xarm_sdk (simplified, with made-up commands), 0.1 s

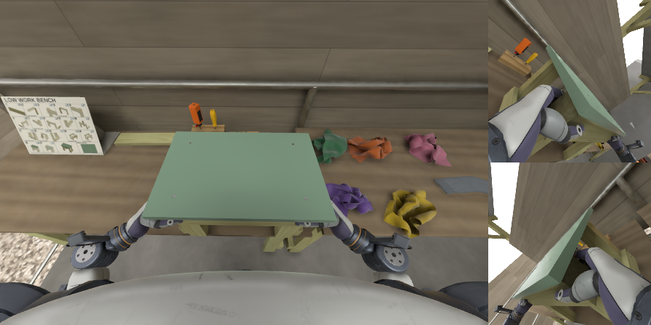R 300 -152 261, 2 100 0, 100 -2 7, 51, tips 19 14 128, 29 80 126, 4 79 126, -13 95 122, -28 96 106. L 302 177 259, -1 -100 1, -100 1 -8, 50, tips 23 -19 125, 22 -85 127, 4 -83 126, -13 -95 121, -27 -96 106. Base. Head 0 52. Camera 126 0 701, 62 0 -79, 0 -100 0
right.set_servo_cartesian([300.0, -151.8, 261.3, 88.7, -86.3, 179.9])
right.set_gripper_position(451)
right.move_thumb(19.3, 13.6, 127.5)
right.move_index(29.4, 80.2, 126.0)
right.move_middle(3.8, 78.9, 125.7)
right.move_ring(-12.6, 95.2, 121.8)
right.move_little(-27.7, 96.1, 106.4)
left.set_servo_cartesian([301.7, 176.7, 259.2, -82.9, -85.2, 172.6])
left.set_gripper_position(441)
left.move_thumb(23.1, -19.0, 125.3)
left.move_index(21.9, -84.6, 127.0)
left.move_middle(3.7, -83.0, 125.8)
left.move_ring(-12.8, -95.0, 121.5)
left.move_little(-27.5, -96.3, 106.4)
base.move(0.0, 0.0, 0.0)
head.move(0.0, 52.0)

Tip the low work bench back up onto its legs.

right.set_servo_cartesian([296.3, -149.7, 256.6, 89.7, -85.8, 179.6])
right.set_gripper_position(319)
right.move_thumb(17.1, 47.1, 121.8)
right.move_index(25.2, 57.3, 122.0)
right.move_middle(4.2, 64.3, 121.9)
right.move_ring(-12.6, 95.1, 121.8)
right.move_little(-27.4, 96.6, 106.1)
left.set_servo_cartesian([299.2, 174.3, 254.7, -86.7, -85.7, 176.3])
left.set_gripper_position(308)
left.move_thumb(24.0, -62.5, 108.6)
left.move_index(20.8, -65.9, 125.5)
left.move_middle(4.2, -61.8, 119.8)
left.move_ring(-12.8, -94.9, 121.5)
left.move_little(-28.1, -95.8, 106.8)
base.move(-0.1, -0.1, 0.0)
head.move(-0.2, 52.0)
